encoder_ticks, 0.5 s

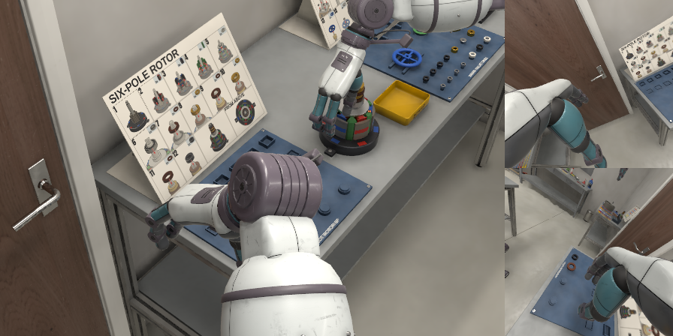R joints 130 65 -104 107 121 -60 -46, 653 -253 203, 0 -1 -100, 18 98 -1, 56, tips 21 20 153, 33 96 155, 9 97 155. L joints 122 75 -58 122 -96 95 -135, 585 356 437, 0 0 -100, -100 0 0, 119, tips 21 14 152, 30 -130 154, 6 -130 154. Torso joints 449. Camera 219 852 1242, 36 -60 -72, -86 -51 0
3533,2788,868,3264,3424,1364,1524,56,21,20,153,33,96,155,9,97,155,3437,2896,1383,3438,955,3133,514,119,21,14,152,30,-130,154,6,-130,154,449

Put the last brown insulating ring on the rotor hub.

3496,2674,822,3337,3314,1521,1689,58,21,19,153,33,97,155,9,97,155,3451,2900,1360,3440,957,3123,514,119,21,13,152,30,-130,154,6,-130,154,451
